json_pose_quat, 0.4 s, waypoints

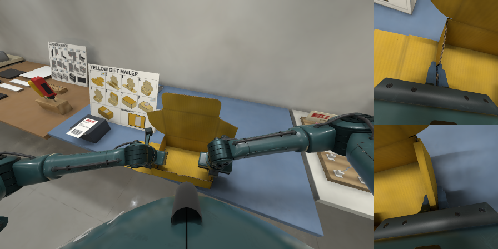R 371 -103 22, 25 -6 -97, -24 -97 -1, 11. L 431 117 28, 52 -13 -84, -25 -97 0, 3. Base. Head 0 45. Camera 110 0 540, 71 0 -71, 0 -100 0
{"right": {"position": [0.371, -0.103, 0.022], "rotation": [0.012, 0.984, -0.122, 0.130], "gripper": 0.011}, "left": {"position": [0.431, 0.117, 0.028], "rotation": [0.035, 0.952, -0.121, 0.279], "gripper": 0.003}, "base": [0.000, 0.000, 0.000], "head": [-0.001, 0.784]}

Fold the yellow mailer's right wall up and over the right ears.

{"right": {"position": [0.377, -0.106, 0.020], "rotation": [0.032, 0.963, -0.123, 0.236], "gripper": 0.009}, "left": {"position": [0.431, 0.118, 0.022], "rotation": [0.038, 0.951, -0.122, 0.282], "gripper": 0.000}, "head": [-0.003, 0.784]}
